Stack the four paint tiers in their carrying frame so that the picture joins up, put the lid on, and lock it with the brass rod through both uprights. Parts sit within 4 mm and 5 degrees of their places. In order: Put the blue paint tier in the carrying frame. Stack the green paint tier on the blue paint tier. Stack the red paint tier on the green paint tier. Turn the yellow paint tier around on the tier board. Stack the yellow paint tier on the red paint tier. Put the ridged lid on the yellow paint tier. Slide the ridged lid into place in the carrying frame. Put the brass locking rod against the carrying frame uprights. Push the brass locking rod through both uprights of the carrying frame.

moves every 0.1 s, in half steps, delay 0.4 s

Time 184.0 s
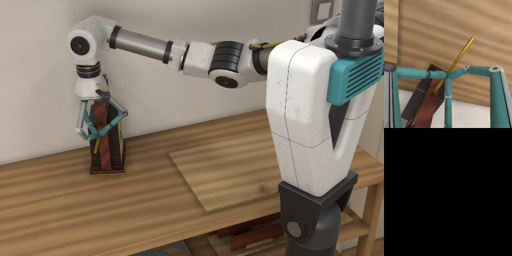C530 R427680551501600501401501488002t500489667i505504667m495503668e515623547

R500496512
R499496510
R499496510
R499496510
R499496510
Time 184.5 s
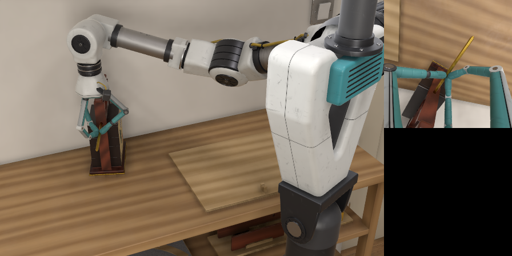C530 R427680554501600501401501488002t500489667i505504667m495503668e516622548

R500496512
R501498509
hold
hold
hold
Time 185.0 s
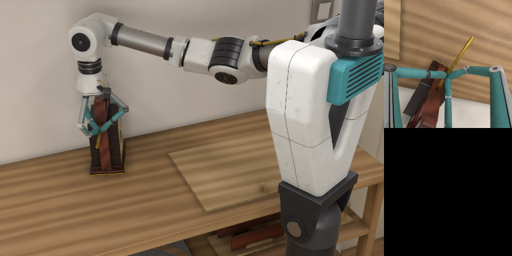C530 R427680557501600501401501489002t500489667i505504667m495503668e515621548

R501496497
hold
hold
Rt500502498i497498497m503498497
Rt500498500i503501499m497501499
Rt500494501i509505500m491505500
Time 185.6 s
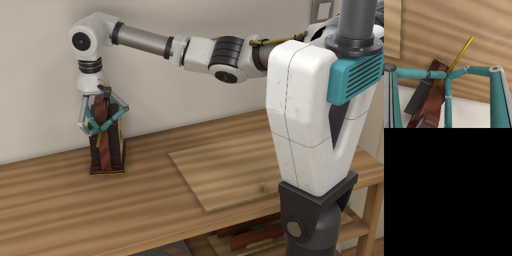C530 R427680558500600501401501489002t500489667i505504668m495503668e515620549

Rt500492501i511506500m489506500
R501498497t500494501
Ri504502500
hold
hold
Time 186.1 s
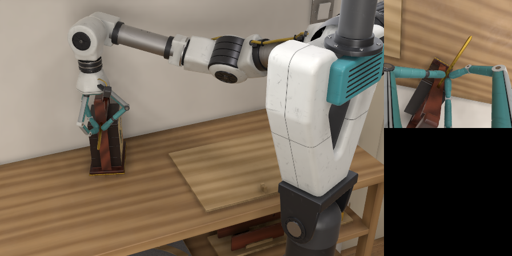C530 R427680558500600501401501489013t500485667i511506667m490506667e515620549

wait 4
R500492493
R501484490
R501478486
R501476483500498500500t500503500i498499500m502498500
R504480472500488500500t500502499i498499499m502498499
R506486461500478500500t500506497i494496497m506496497
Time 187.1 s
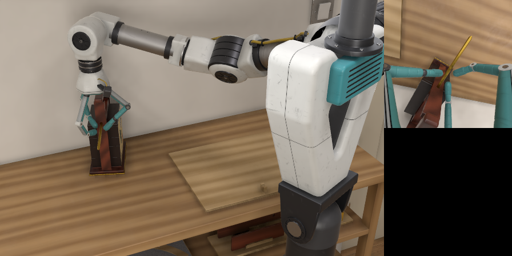C530 R427679558501600501401501489025t500481668i516510667m484510667e515620549

R508490453500470500500t500504500i497498500m503498500
R509494450499466498500t500501500i499499500m502499500e504498507
R510494447499464498500t500505498i495497498m506497498
R510496444499464498500t500503501i497498501m503499501
R508498441497466499500t500503502m503499502
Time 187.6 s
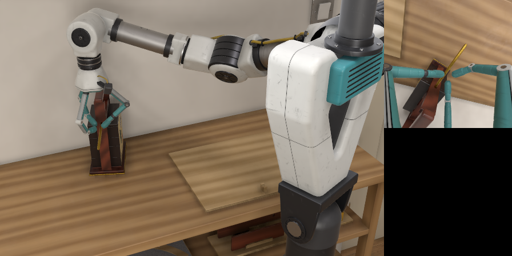C530 R428676554500600501402500482016t500486666i512507665m488507666e516620549

R507498439497466499500t500502502i498499502m502499502
R505496440497464499500t500505501i496498501m504498501
R505498440499466498500t500505500m504497500
R503500449499474498500t500505500i496498500m504498500
R503504456t500502498i498499498m502498498
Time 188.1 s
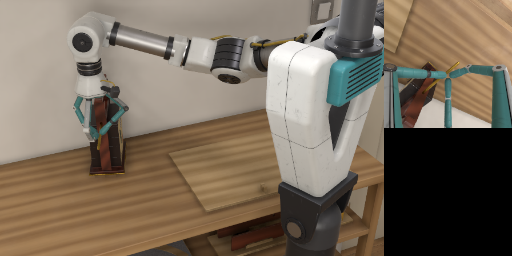C530 R429675543500600500409501459007t500490668i509505667m492505667e516621550

R503508463t500506496i493496496m507496495
R503512467t500510493i488493492m512493492
R501514476t500513492i486492491m515491490
R499516484i486492491
R499516491t500511493
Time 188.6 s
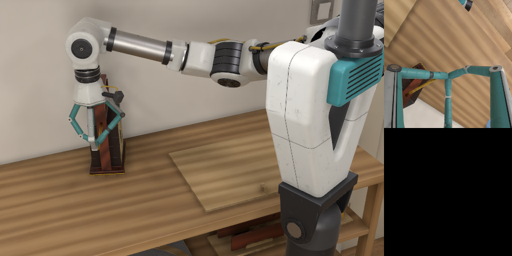C530 R430676534501600500418501443000t500494668i506503668m495503668e516623548

R500518493
R501516494
R501516494
hold
hold
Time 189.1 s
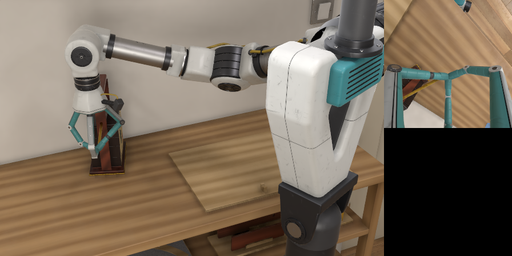C530 R430679530501600499418501443000t500496666i505503667m496503667e516625546

hold
hold
hold
R500500500
R499500503
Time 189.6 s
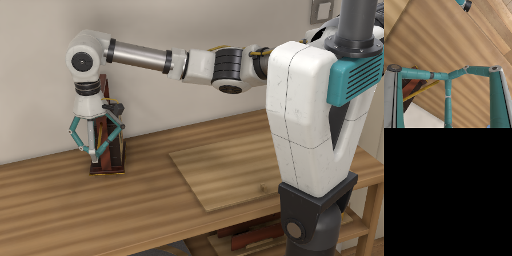C530 R430682530501600499418501443000t500496666i505503667m496503667e516626546

R499502506
R500502507
R501502509
R502500508
R501498506
R500498507
R499498506
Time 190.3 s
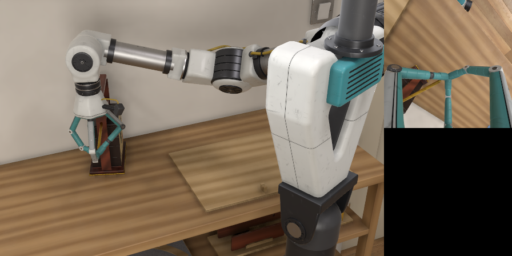C530 R430682531501600499418501443000t500496666i505503667m496503667e516626546

R499498506
R499498506
R500496507
R500496507t500509494i488493493m512493492
R499498510t500506497i492496496m508496496
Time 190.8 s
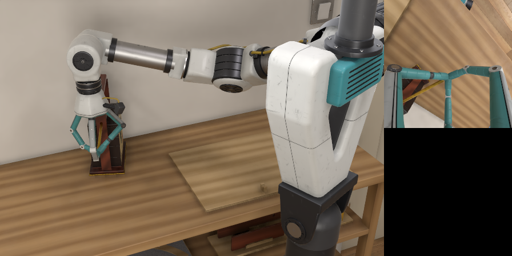C530 R430682533501600499418501443000t500496666i505503667m496503667e517626547

R499498510t500504498i493497497m506496497
R499498510
R500496512t500505497
R500496512
R500496512
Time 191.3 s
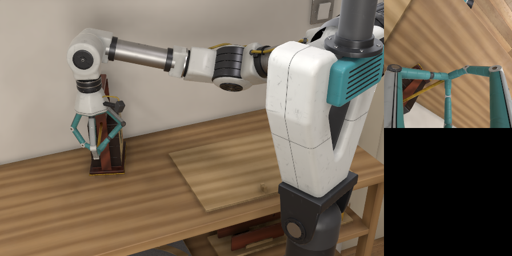C530 R430682535501600499418501443000t500496667i505503667m497502667e517625547

R499498510
R499498510
R499498510
R500498512
R498498513
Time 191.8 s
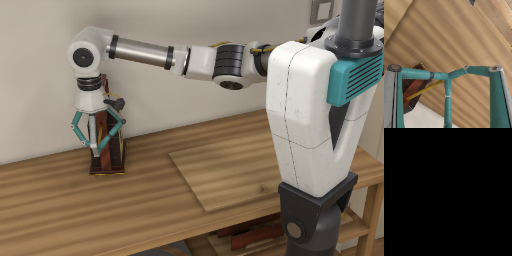C530 R430682538501600499418501443000t500496667i505503667m496502667e517625548

R499498514
R498496513
R500496512
R500496512
R500496512
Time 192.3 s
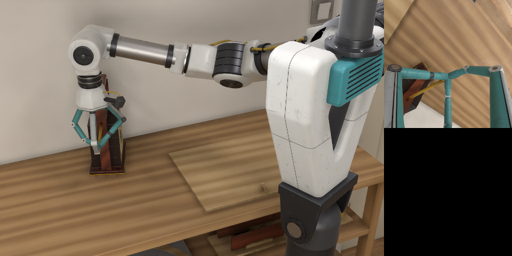C530 R430682541501600499418501443000t500496667i505503667m496502667e517624549

R500496512
R498498513
R498498513
R498498513
R498498513
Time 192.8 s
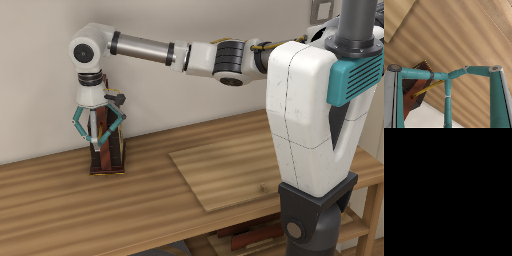C530 R430682544501600499418501443000t500496667i505503667m496502667e517623549

R498496513
R498496513
R498496513
R501498513
R502498511
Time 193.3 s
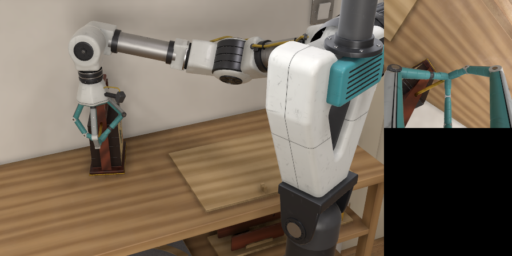C530 R429682547501600499418501443000t500496667i505503667m496502667e517622550

R502498511
R500498507
R499498506
R499498506i493496496m507496496
R499498506
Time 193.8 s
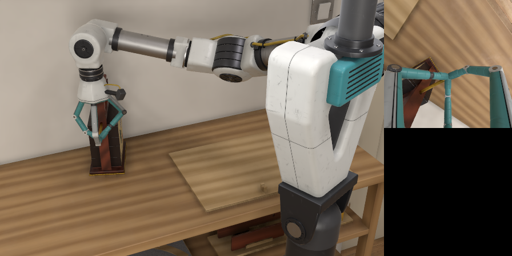C530 R429682550501600499418501443000t500496667i505503667m496502667e517621551

R499498506
R499498506
R499498506
R499498506
R501496506
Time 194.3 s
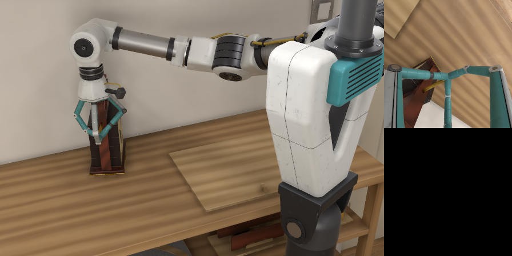C530 R429682552501600499418501443000t500496667i505503667m497502667e517620551

R501496506
R501496506
R500498504
R500498504
R500498504
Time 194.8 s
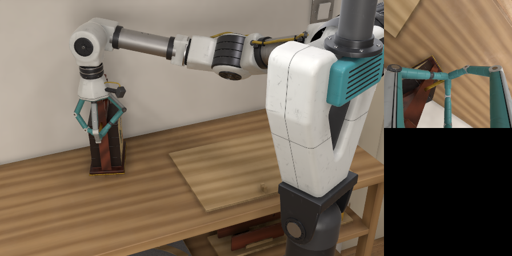C530 R429682553501600499418501443000t500496667i505503667m496502667e517620551

R500496504
hold
hold
R501498497
Rt500507496i491495495m509495495
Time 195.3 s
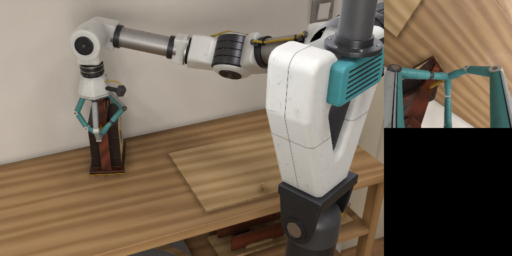C530 R429682555501600499418501443000t500496667i505503667m496502667e517619551

Rt500505497i493496496m506497496
hold
R501498497
R500498500
R499498503t500506497i492496496m507496496
R499498506t500505497i493496496
R499498506
R499498506
R500498504
R500498507
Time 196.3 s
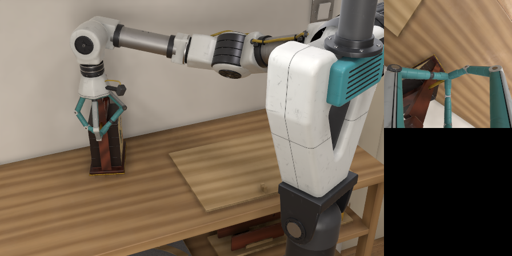C530 R429682556501600499418501443000t500496667i505503667m496502667e517619552

R500498507
R500498507
R500498504
hold
R500498500
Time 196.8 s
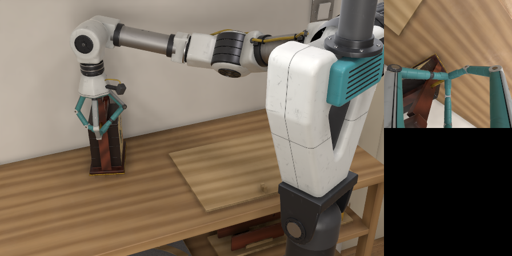C530 R428682557501600499418501443000t500496667i505503667m496502667e517618552

hold
hold
hold
hold
R502496499
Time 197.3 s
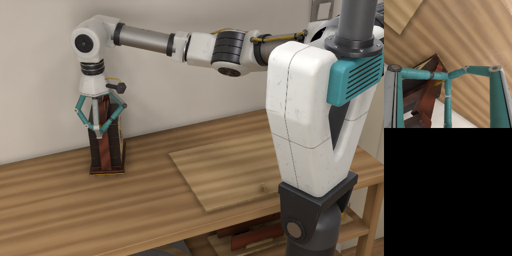C530 R428682559501600499418501443000t500496667i505503667m497502667e517618552

R500496500
hold
R500496500
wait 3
R501498483t500508495i490494494m510495493
R502498468t500510494i488493493m512494492
R508492448t500506495i491495494m508496494
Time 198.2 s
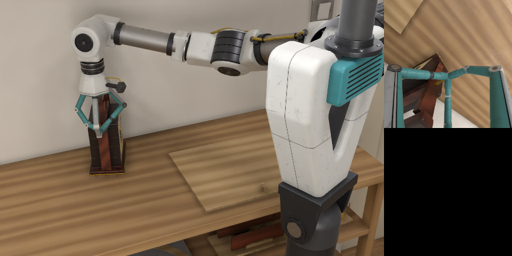C530 R428682560501600499418501443000t500496667i505503667m496502667e517617552

R513484438t500501499i497498498m502499498
R520478429t500491500i505503500m493504500
R524476429t500496501i502501501m497502501
R533474440500502500500t500493501i506504501m493504501
R546472453500506500500t500498501i503502501m497502501
R554470462t500492500i507504500m493505500
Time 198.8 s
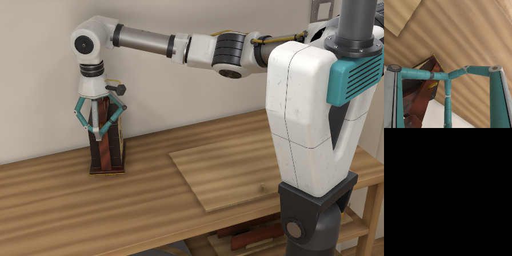C530 R429681554501600500418501443000t500496667i505503667m496502667e518619552

R556468465500508500500t500498500i502501500m498501500e535506526
R557468467499508498500t500494500i505503500m495503500
R558470469499508498500t500498500i502501500m498501500e535494530
R558470469499506498500t500492500i507504500m493504500e534488533
R558470469499506498500t500498500i502501500m498501500e535478537
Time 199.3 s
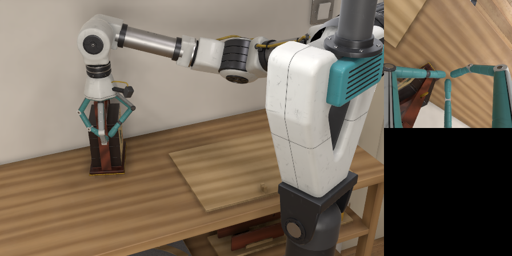C530 R436676543500600500417500444014t500487668i512507668m488507668e522624554

R557468467499506498500t500494500i505503500m494503500e532474537
R556470465499508498500t500498500i502501500m498501500e531470535
R556468465499508498500t500493500i507504500m493504500e531466535
R556468465499508498500t500498500i502501500m498501500
R557468467t500494502i505503502m495503502e525512510
